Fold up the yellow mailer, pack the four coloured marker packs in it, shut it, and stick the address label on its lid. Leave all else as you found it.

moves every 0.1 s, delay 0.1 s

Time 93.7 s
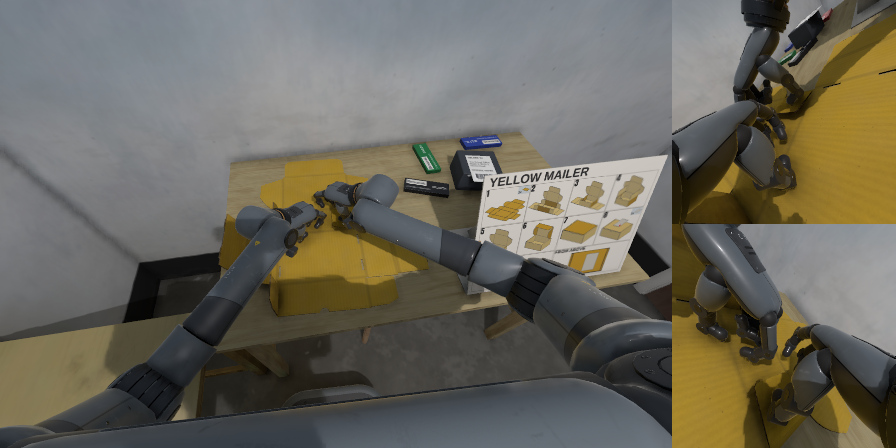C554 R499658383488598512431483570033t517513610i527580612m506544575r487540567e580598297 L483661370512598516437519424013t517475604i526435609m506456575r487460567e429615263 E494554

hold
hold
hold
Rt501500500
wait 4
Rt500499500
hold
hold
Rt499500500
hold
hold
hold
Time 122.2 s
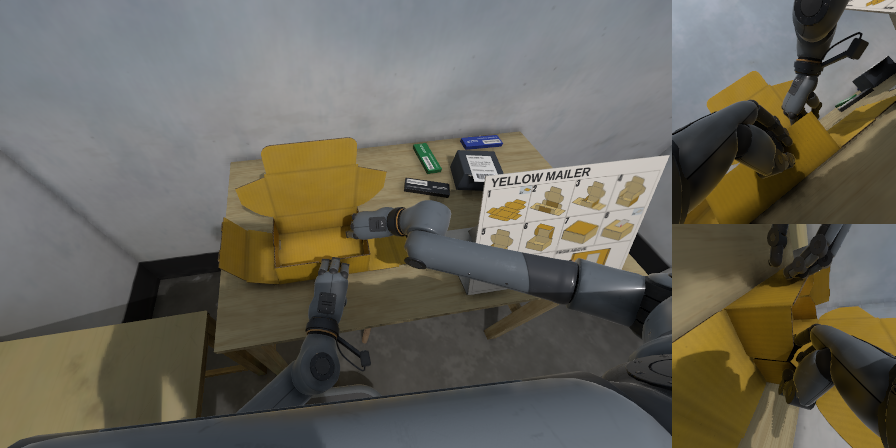C554 R519650365492576565401499488000t516543606i525558610m506545563r486543557e609583282 L503647328511567574490575434009t517466623i525440625m506443624r487443620e428616221 E494554

Rt506519485 Lm500496501r500494502
L501500503r499494502
R497502494504499500500 Lm500495501r499493502
R496503493512498501500
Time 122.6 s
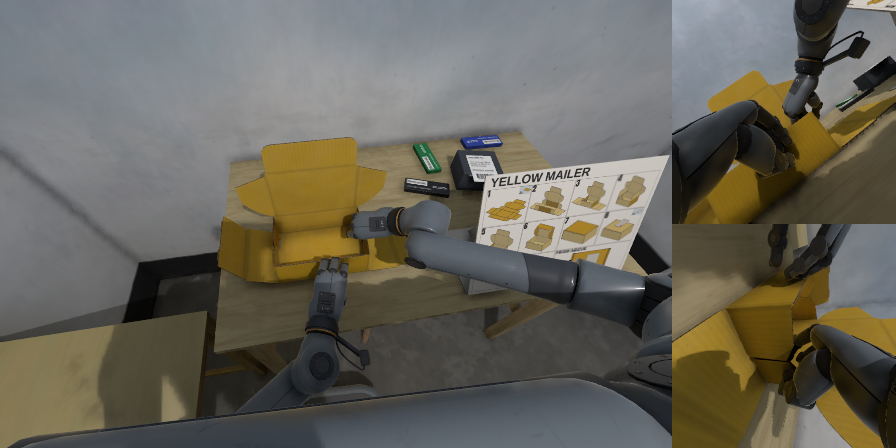C554 R519650365492575565401499488000t516543606i525558610m506545563r486543557e609584281 L503647328510567574491575434010t517467623i525440625m506442624r486442620e428616221 E494554

R496505492516498502500 Lm500495502r499493502
R497504494518499502500
R498505495519499502500
R498506495519499502500t506520484i499484491
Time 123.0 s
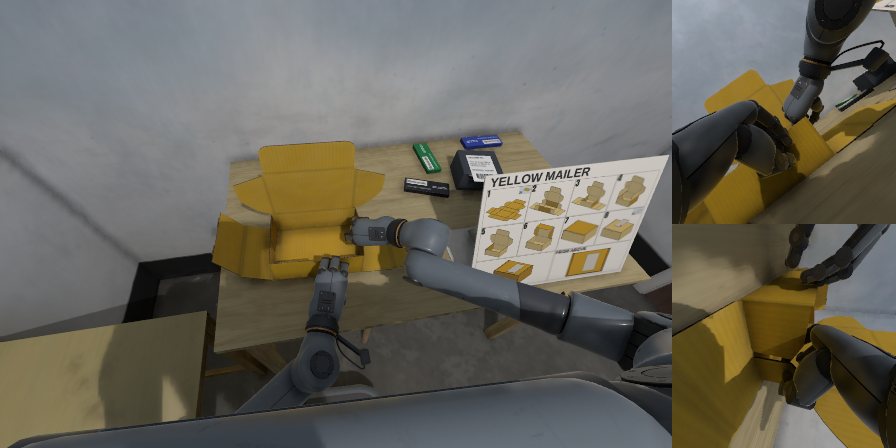C554 R518650365488558581401498487000t515542607i525557608m506545563r486543557e604597267 L503647329511567574490574434011t517467623i525440625m506439625r486438621e428616222 E494554

R499506495513499501500
Rt506518487i499483487 Lm500499500r500497500
R501508496504499498500 Lr500498500
R500508496
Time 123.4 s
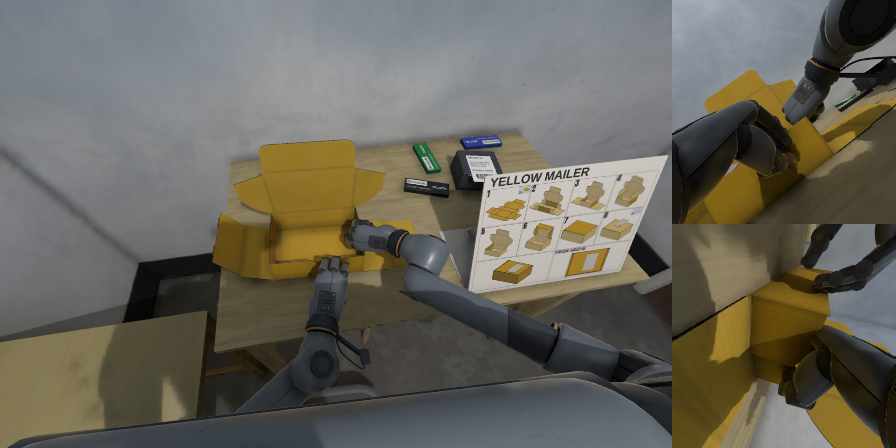C554 R517649365487548587401497487000t516542607i525557609m506545563r486543557e603600263 L503647329511567574490574434011t517466623i525440625m506439625r486438621e428617222 E494554

hold
L495498491499500500500t500506500i501495500m500492501r499492501
L486494474498500499500t500512500i501489500m500486500r499490500
L472491474496499497500t500516500i501484500m500485499r499485499
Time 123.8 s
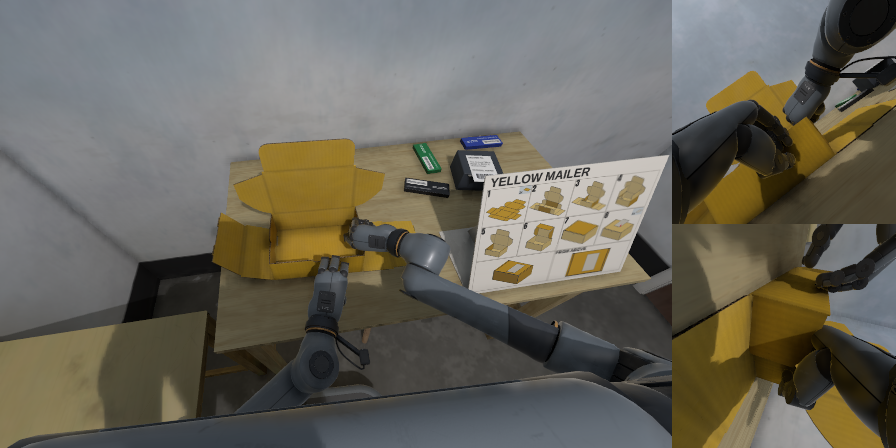C554 R517649365487548587401497486000t516542607i525557608m506545563r486543557e602600263 L501647326511567573490574433018t517469623i525437625m506434625r486433622e425614217 E494554

L458489494493499495500t500518500i502483500m500485499r499485499
L450487511491499494500t500513500i501487500
L449486516490499494500
L449485515490498494500
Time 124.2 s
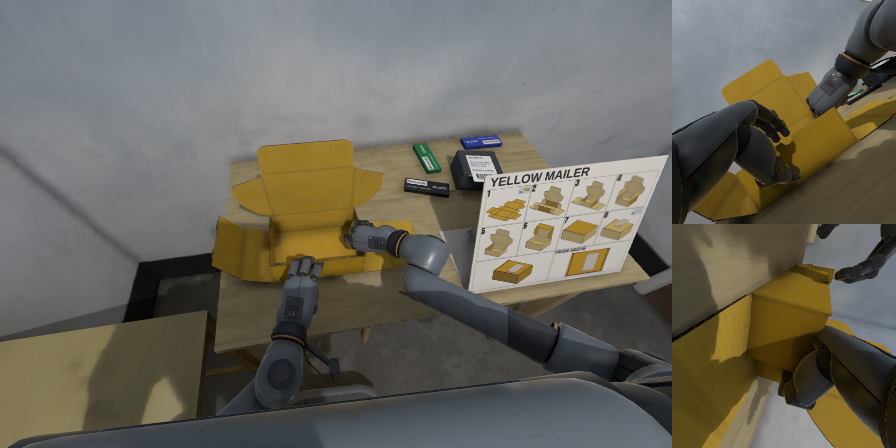C554 R517649364487548587401498486000t516542607i525556608m506545563r486543557e603601263 L483642324515574565496566425054t517488624i527418625m506418624r484417621e415608210 E494554

L449484515491498494500
L448484515491498494500e466481505
L448484515491498493500e454474513
L448485514490498493500
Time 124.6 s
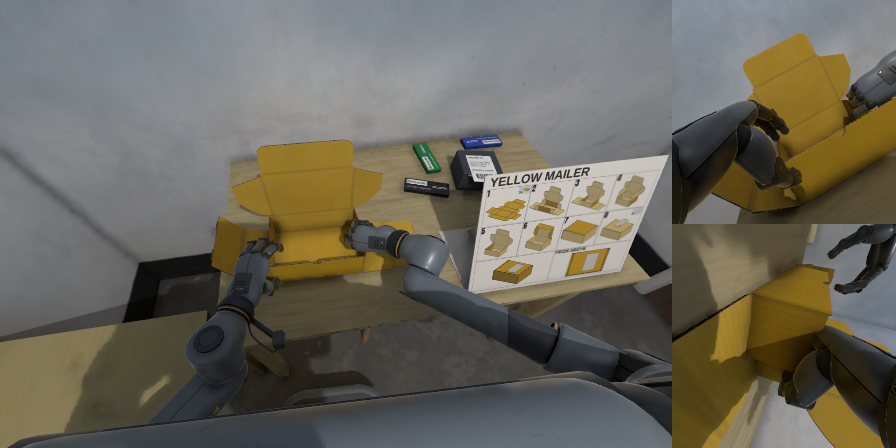C554 R517649365487548587401498486000t516542607i525556608m506545563r486543557e602601263 L464636329521580556503556417057t516490624i527416625m506417624r484417620e406602209 E494554

R501507497504500499500 L448485514490498494500
L448485515491499494500
L447486514490499494500
L447488514490498494500e466443519
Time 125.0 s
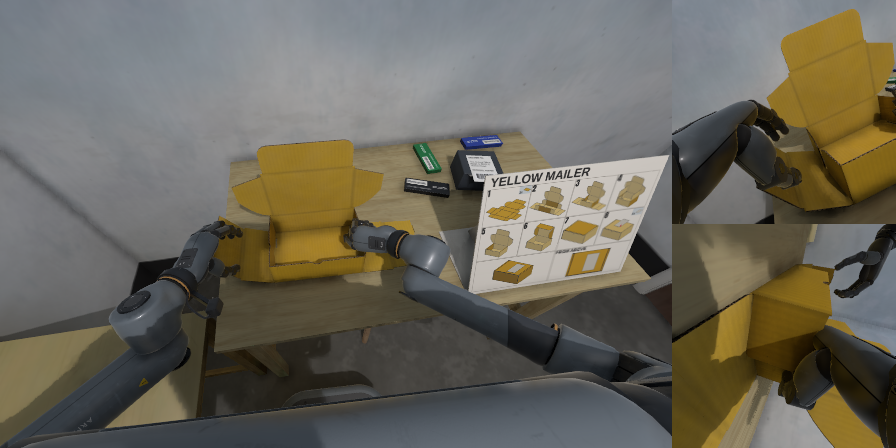C554 R517649364487547587401498487000t516542607i525556608m506545563r486543557e602601262 L439628335530585543509542410057t517490624i527416625m506417624r484417620e382580218 E494554

L447490516490498494500e473444521
L457504518490498493500
L476527519490498494500
L492545518492498495500
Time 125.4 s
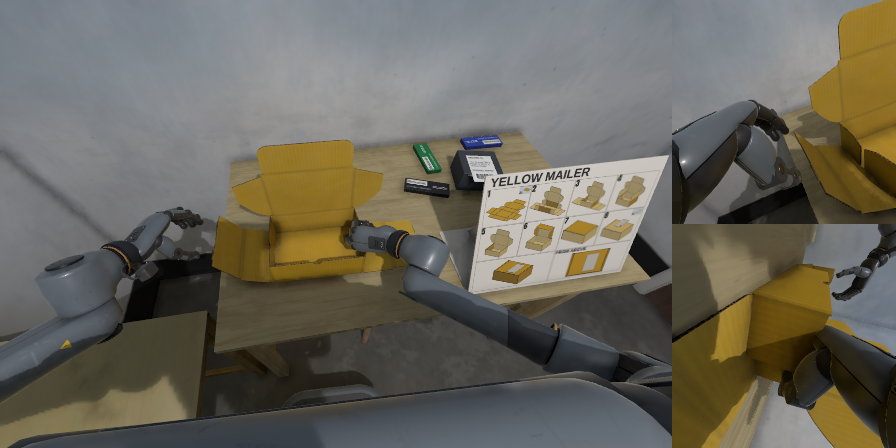C554 R517649364487547587401498487000t516542607i525556608m506545563r486543557e602601262 L421626341537588531514528405057t517490624i527416625m506417624r484417620e374564225 E494554

L505551515494499496500
L516551511495499497500
L526547509497499499500
L525534507498500500500
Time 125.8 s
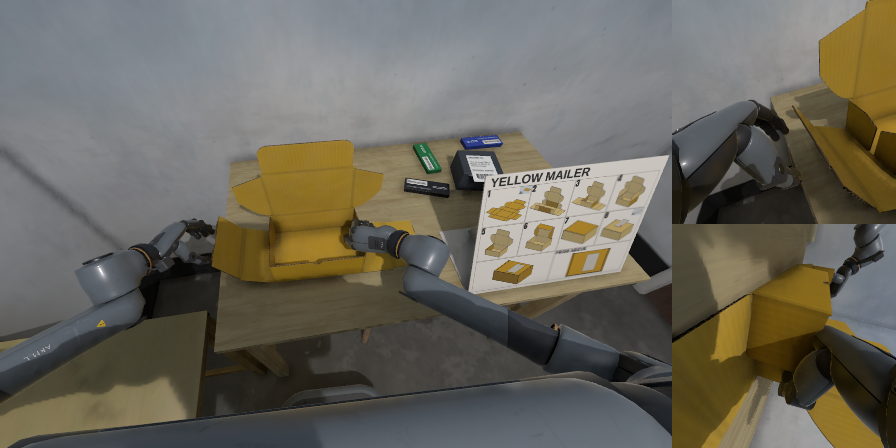C554 R517649364487547587401498487000t516542607i525556608m506545563r486543557e602601262 L423649347542588523518516403057t517490624i527416625m506417624r484417620e379580237 E494554

L513516503499500500500
hold
L500500500
hold
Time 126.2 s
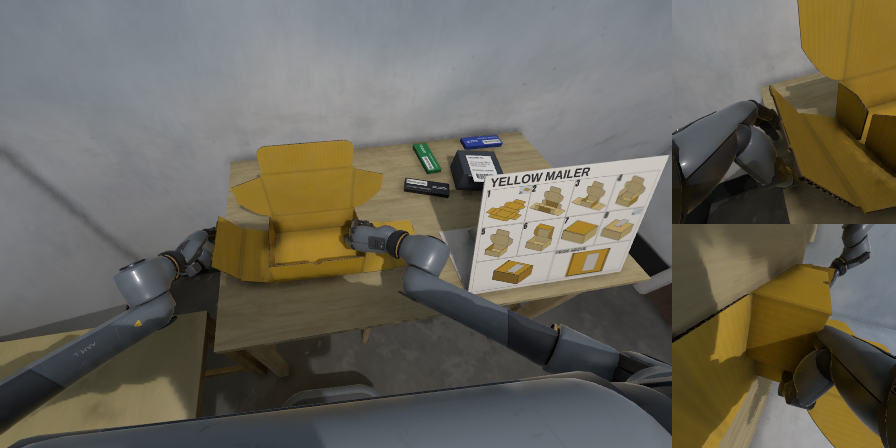C554 R517649364487547587401498487000t516542607i525556608m506545563r486543557e602601262 L428656348543588522518515403057t517490624i527416625m506417624r484417620e381584238 E494554

hold
hold
L500500502
hold
L500500501
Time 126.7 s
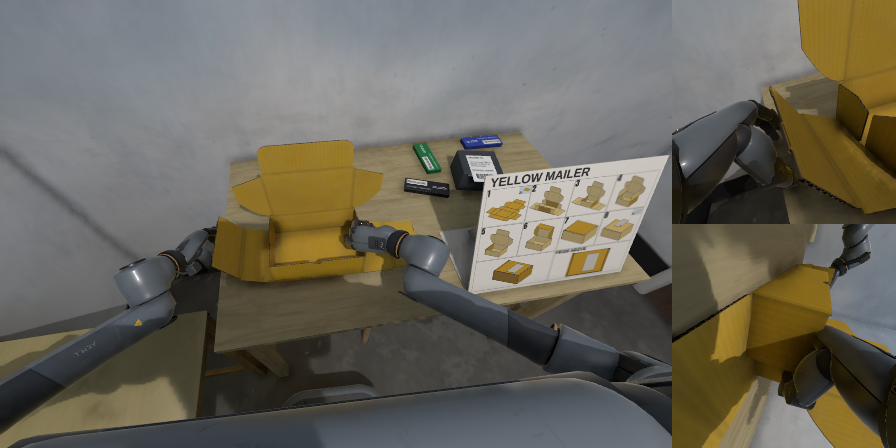C554 R517649364487547587401498487000t516542607i525556608m506545563r486543557e602601262 L428656349543588522518515403057t517490624i527416625m506417624r484417620e381584238 E494554

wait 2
L521498498500499500500
L540495495502498500500e513520493
L539484495508497501500e520526483
L527473498514498502500
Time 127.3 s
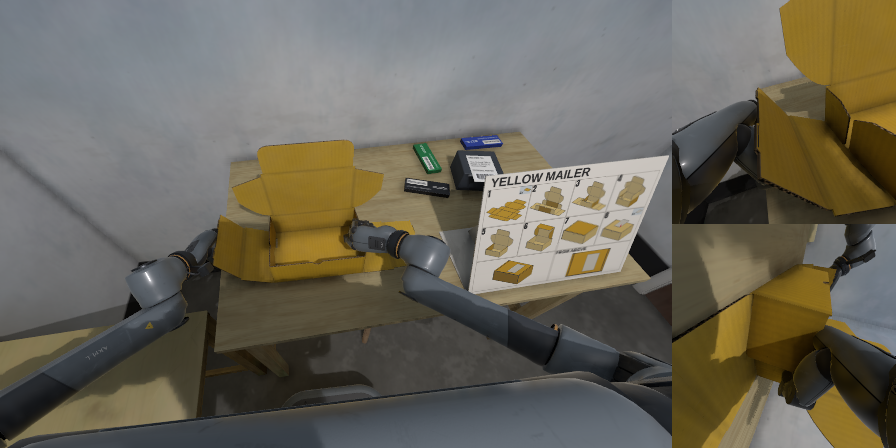C554 R517649364487547587401498487000t516542607i525556608m506545563r486543557e602601262 L438654347542587525519518404057t517490624i527416625m506417624r484417620e386591234 E494554

L520474500515502503500
L518481502514507503500
L518487503513512503500
L517491503511514504500
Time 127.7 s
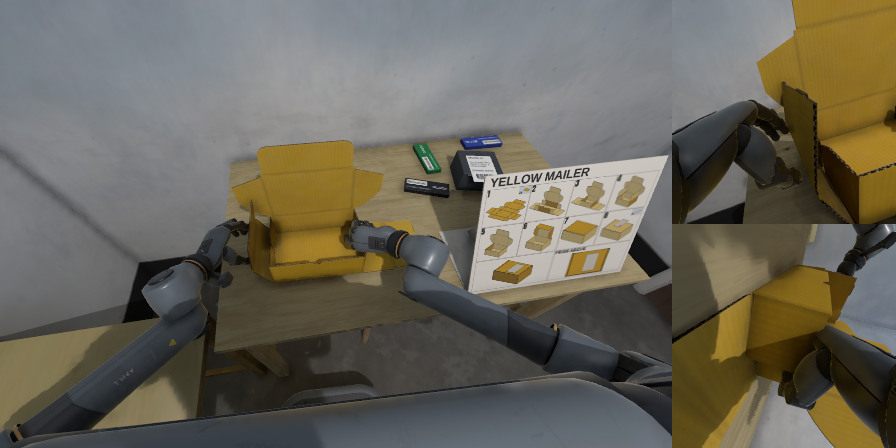C554 R517649364487548587401498487000t516542607i525556608m506545563r486543557e602601262 L447643348541582541513539409057t517490624i527417625m506417624r484417620e394599228 E494554

L515493503509515505500
L513494503508516505500
L511496503507516505500
L511497503506516504500
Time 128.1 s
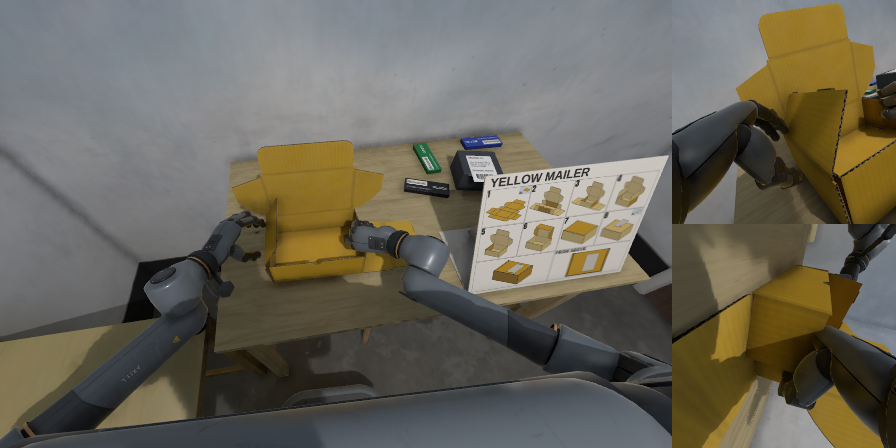C554 R517649364487547587401498487000t516542607i525556608m506545563r486543557e602601262 L453640349544579542489551415057t517490624i527416625m506417624r484417620e393599231 E494554

L511498502505517505500
L511499502504517506500i500501499
L510499502504516506500
L509499501504516505500
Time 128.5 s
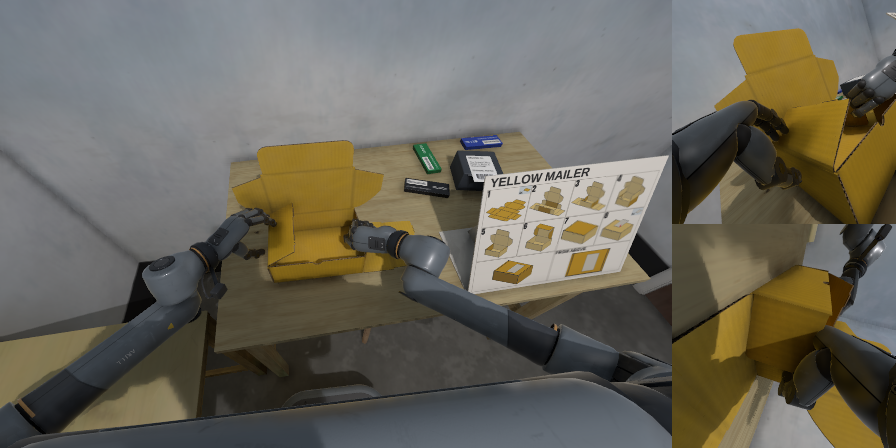C554 R517649364487547587401498487000t516542607i525556608m506545563r486543557e602601262 L457639349547580538468556423057t517490624i527416625m506417624r484417620e390596237 E494554

L508501500503517505500
L506501501503517506500
L506502501503517507500i500500501
L506502500502517506500e496491523
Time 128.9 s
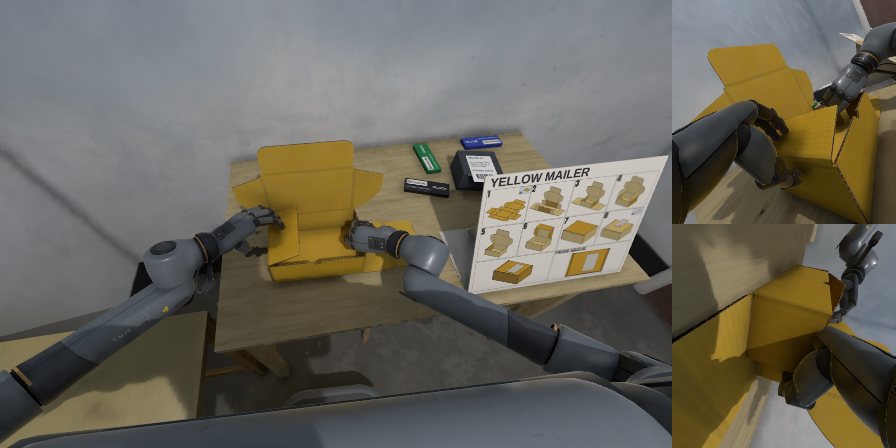C554 R517649364487547587401498487000t516542607i525556608m506545563r486543557e602601262 L461639349549582530443556440057t516490624i527417624m506417624r484417620e385590248 E494554

L505502500502517506500e498492522
L505502500502517506500m500500501
L504503500501517507500
L504505500500517507500
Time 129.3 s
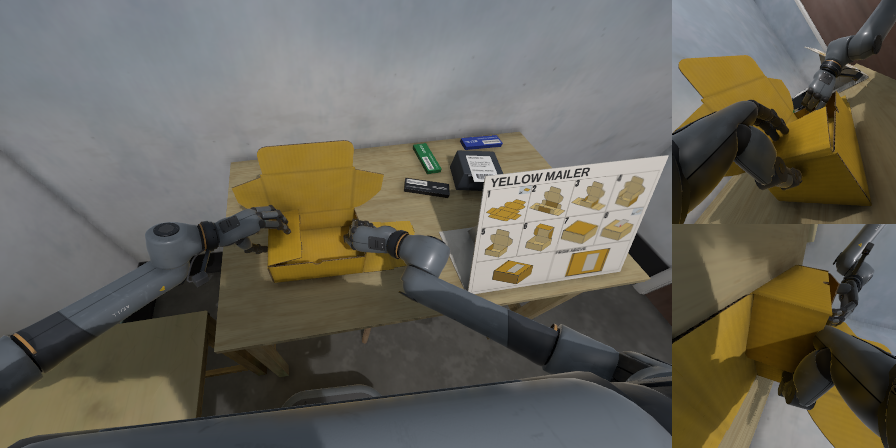C554 R517649364487547587401498487000t516542607i525556608m506545563r486543557e602601262 L463640348548585521425552459058t516490624i527416625m506416624r484417620e385586258 E494554

L504505500500517507500
L504505499500517507500
L504506499499515509500
L504509500498512511500
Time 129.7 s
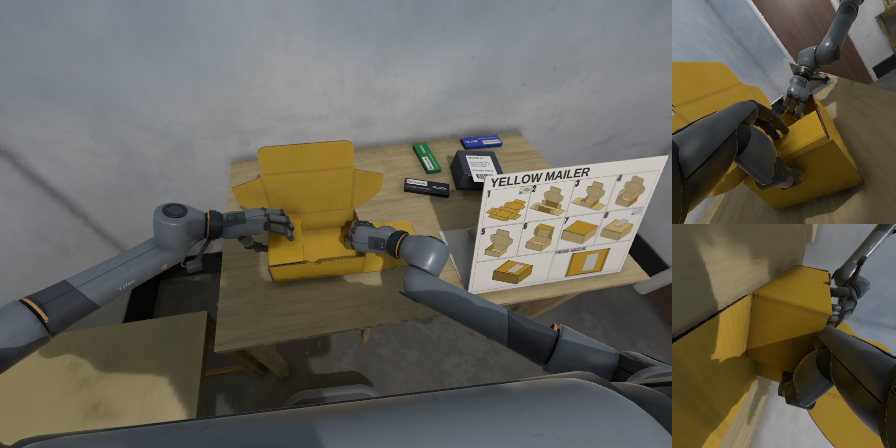C554 R517649364487547587401498487000t516542607i525556608m506545563r486543557e602601262 L464642347543590510412544480058t516490624i527417625m506415625r484417620e386582269 E494554

L505513501497508514500m500502500
L505515501497505516500
L503510501498502511500t501499500
hold
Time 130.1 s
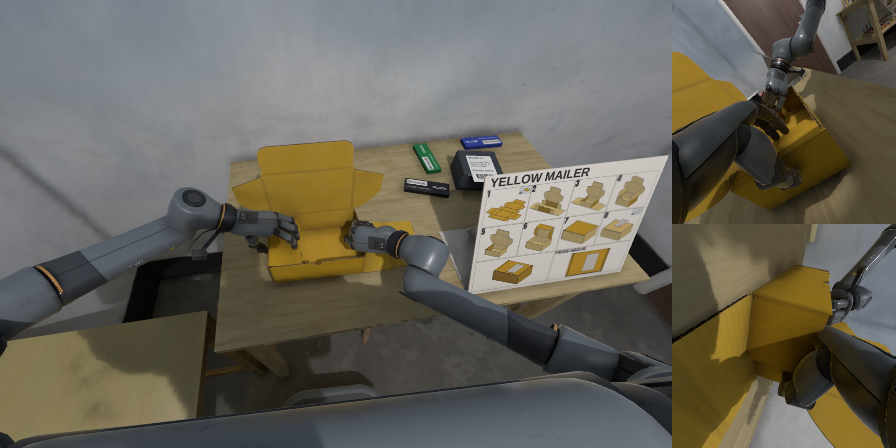C554 R517649364487548587401498487000t516542607i525556608m506545563r486543557e602601262 L465647347524597503404524489058t516491624i527417625m506416625r484417620e388578277 E494554

hold
hold
R501507498 L500501501
L500501501500500501500i500504500r500504500
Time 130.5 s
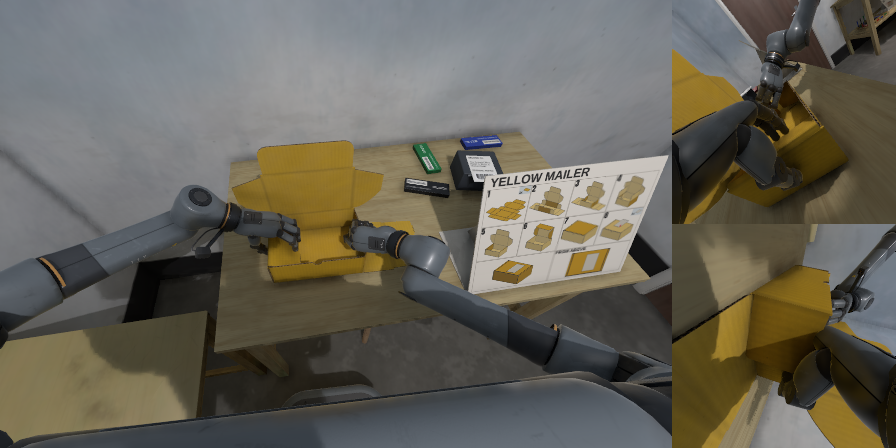C554 R517649364487547587401498487000t516542607i525556608m506545563r486543557e602601262 L465647347523597503403523488058t517491624i527416625m506416625r484417620e388577277 E494554

L502503501500500503500r500505501
L503504500500500504500t500497500i500501500r500505500
L503504500499500504500t500492500i500501500m500502500
L502504501501500504500t500491500i500501500r500502500
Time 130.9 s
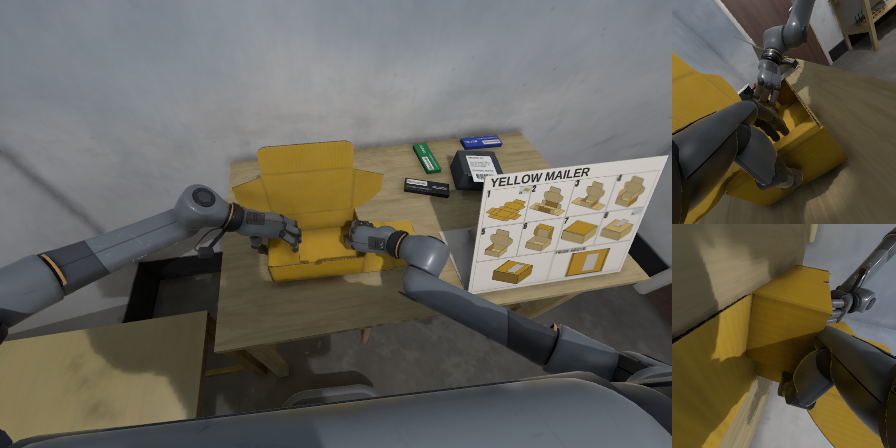C554 R517649364487547587401498487000t516542607i525556608m506545563r486543557e602601262 L466648347518598503402518488056t517490623i527418625m506417625r485422621e389576279 E494554

L500505501507500505500i500502500m500502500
L499505501513500506500t501491500i500503500
L497505502515500506500t501490499i500505499m500503499r500502500
L496504503516499506500t500490499i500506499m500504499r500502500
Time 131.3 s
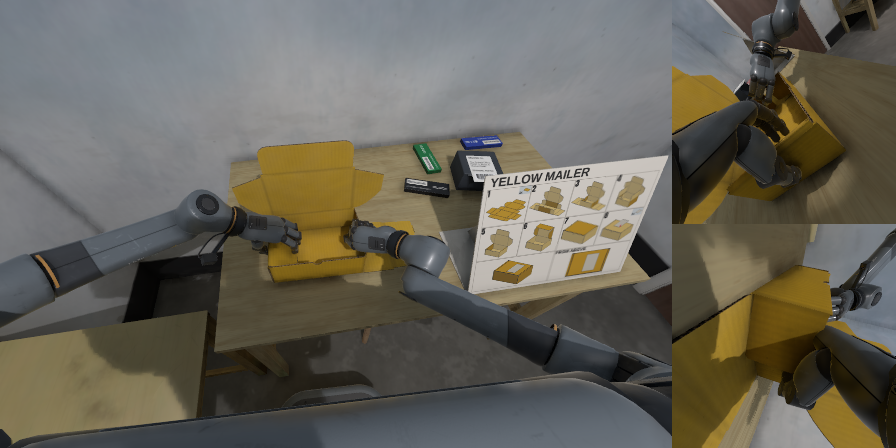C554 R517649364487547587401498487000t516542607i525556608m506545563r486543557e602601263 L464650347510598518401512490049t518485624i527420625m506420625r485423621e386574277 E494554

L496504503516499506500t499490499i500507499m500504499r500503500
L496503502516499507500t499490499i499508500m500504500r500503500
L496503502515498507500t499490499i499508500m500504500r500503500
L496503503515498506500t500490498i499508499m500505499r500504500
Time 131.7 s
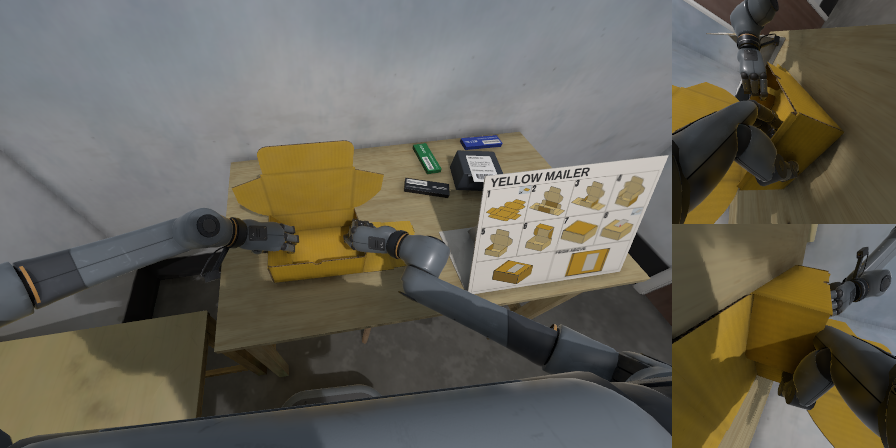C554 R517649364487547587401498487000t516542607i525556608m506545563r486543557e602601262 L462651349500591541401504490034t517476623i526426624m506425624r485427621e383570274 E494554

L495504502516498506500t500490498i499509499m500506500r500505500
L495503502516498506500t500490498i499509499m500506500r500505500e497490501
L496503502515499504500t500491498i500508498r500504500e497503492
L495503503513500502500t500491498i499510498m500505499r500504500e497514483
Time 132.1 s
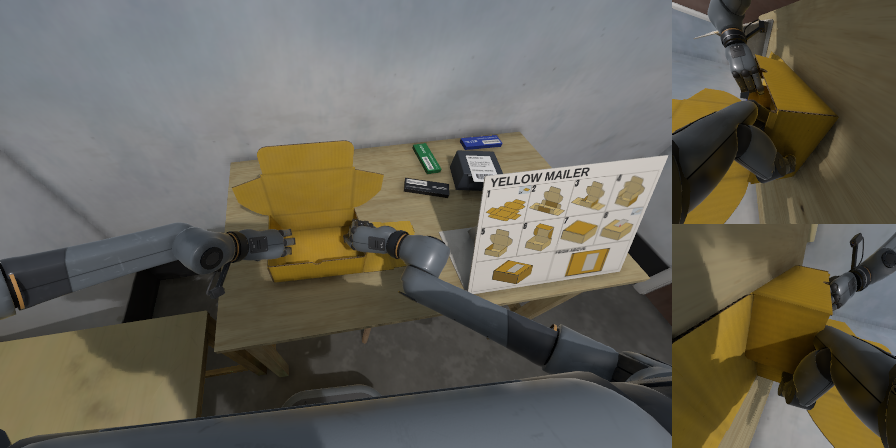C554 R517649364487547587401498487000t516542607i525556608m506545563r486543557e602601262 L460651350493579561401500488021t518469622i526431624m506432624r486433621e381568273 E494554

L496502502508500501500t500490497i499511497m500505499r500503500e499511488
Li499512497r500503500e500504496
Lt500490497i499514496m500505499
L498501503t500489497i499515497r500502500
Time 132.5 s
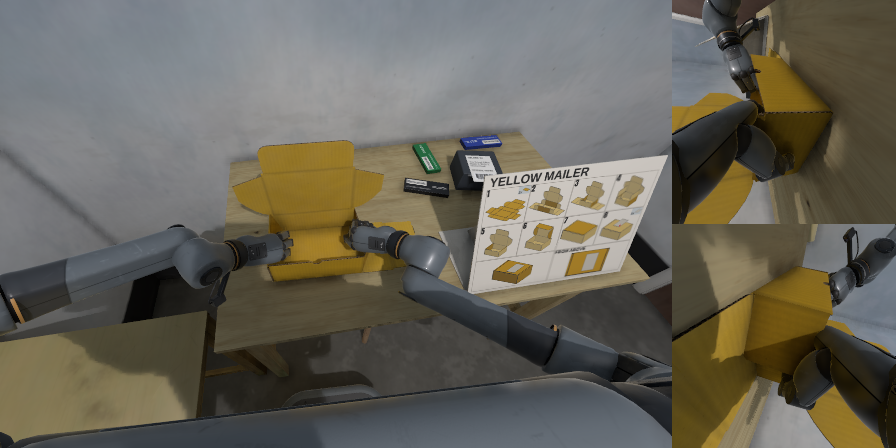C554 R517649364487547587401498487000t516542607i525556608m506545563r486543557e602601262 L460651350492574567401501488017t517466621i525432624m506435623r486436621e381571269 E494554

Lt501487496i499515496m500505498
L498501502500500501500t501486496i499515496m500505498r500502500
L498501502t501484495i499516495m500506498
Lt502483495i499517495m500507498
